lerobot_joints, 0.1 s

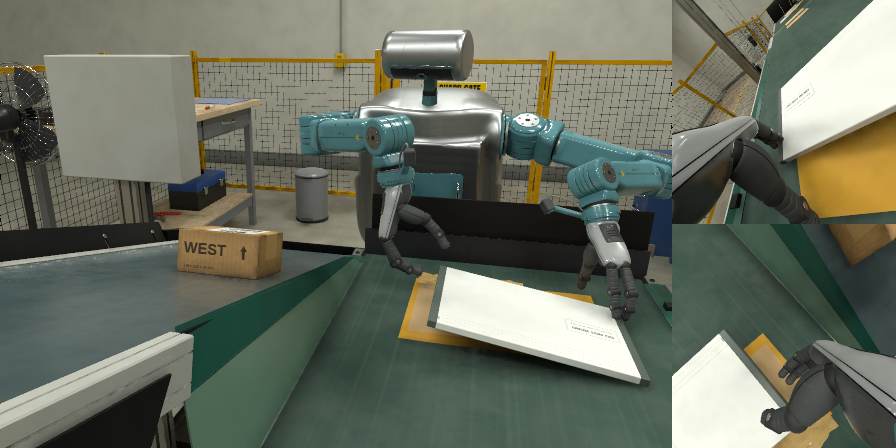R joints 113 -1 -85 46 95 -83 131, 665 60 109, 2 76 -65, 18 -64 -75, 50, tips 15 15 124, 21 79 125, 4 79 125. L joints 78 68 -60 114 49 -81 66, 571 364 21, -1 -2 -100, -93 -38 2, 96, tips 15 12 123, 21 -107 124, 5 -106 125. Torso joints 146. Camera 1557 129 462, -92 -24 -32, -26 97 0
{"right_j1.pos": 112.9, "right_j2.pos": -0.9, "right_j3.pos": -85.1, "right_j4.pos": 46.4, "right_j5.pos": 94.8, "right_j6.pos": -83.4, "right_j7.pos": 130.8, "right_grip.pos": 52, "right_thumb_x.pos": 15.3, "right_thumb_y.pos": 14.6, "right_thumb_z.pos": 124.3, "right_index_x.pos": 20.9, "right_index_y.pos": 79.3, "right_index_z.pos": 125.4, "right_middle_x.pos": 4.1, "right_middle_y.pos": 79.1, "right_middle_z.pos": 125.1, "left_j1.pos": 78.2, "left_j2.pos": 67.9, "left_j3.pos": -59.9, "left_j4.pos": 114.2, "left_j5.pos": 49.3, "left_j6.pos": -81.3, "left_j7.pos": 65.9, "left_grip.pos": 100, "left_thumb_x.pos": 15.2, "left_thumb_y.pos": 12.0, "left_thumb_z.pos": 123.1, "left_index_x.pos": 21.1, "left_index_y.pos": -106.6, "left_index_z.pos": 123.9, "left_middle_x.pos": 4.6, "left_middle_y.pos": -106.4, "left_middle_z.pos": 125.1, "t1.pos": 146.1}

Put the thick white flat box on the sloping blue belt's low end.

{"right_j1.pos": 109.7, "right_j2.pos": -4.3, "right_j3.pos": -85.1, "right_j4.pos": 40.8, "right_j5.pos": 95.0, "right_j6.pos": -83.5, "right_j7.pos": 132.8, "right_grip.pos": 52, "right_thumb_x.pos": 15.1, "right_thumb_y.pos": 13.8, "right_thumb_z.pos": 124.3, "right_index_x.pos": 20.9, "right_index_y.pos": 79.5, "right_index_z.pos": 125.4, "right_middle_x.pos": 4.1, "right_middle_y.pos": 78.6, "right_middle_z.pos": 125.0, "left_j1.pos": 78.1, "left_j2.pos": 67.3, "left_j3.pos": -60.3, "left_j4.pos": 112.9, "left_j5.pos": 50.7, "left_j6.pos": -81.6, "left_j7.pos": 64.9, "left_grip.pos": 100, "left_thumb_x.pos": 15.2, "left_thumb_y.pos": 12.0, "left_thumb_z.pos": 123.1, "left_index_x.pos": 21.8, "left_index_y.pos": -103.4, "left_index_z.pos": 125.5, "left_middle_x.pos": 4.1, "left_middle_y.pos": -106.2, "left_middle_z.pos": 125.3, "t1.pos": 145.6}
